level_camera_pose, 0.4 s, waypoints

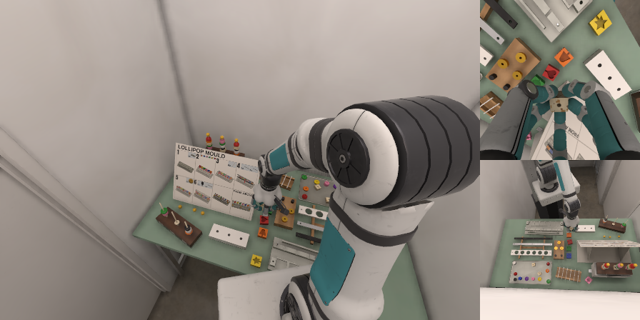R 100 691 410, 1 100 1, -91 0 42, 22, tips 0 -18 146, 18 -6 147, 10 15 146, -12 17 148, -20 -6 147. Base. Camera 878, 0 72 70, 100 0 0
R525673352501600501409500542022t500500500i500500500m500500500r500500500l500500500 B500500500

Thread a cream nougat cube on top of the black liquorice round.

R501669346500600500405500531007t499510495i486507492m491489492r511483489l518508490
